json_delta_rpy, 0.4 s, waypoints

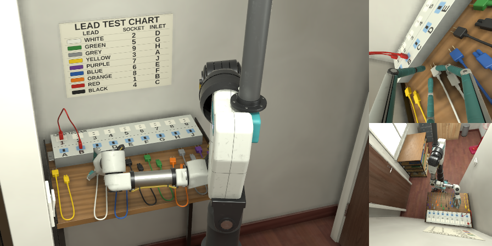R 456 -472 856, 34 -68 -65, -33 56 -76, 33, tips 0 -23 200, 20 11 200, -20 12 200. Base. Camera 131 1085 2116, 0 -83 -56, -100 -2 3

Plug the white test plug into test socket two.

{"arm": {"position": {"x": -0.5, "y": -2.5, "z": -3.3}, "rotation": {"roll": 1.2, "pitch": 0.0, "yaw": -0.5}, "grip": 0.20, "thumb": {"thumb_x": 0.0, "thumb_y": -1.5, "thumb_z": 0.0}, "index": {"index_x": 1.0, "index_y": 1.0, "index_z": 0.0}, "middle": {"middle_x": -1.0, "middle_y": 0.5, "middle_z": 0.0}}, "base": {"forward": 0.3, "left": 0.7, "turn_left": 0.1}}
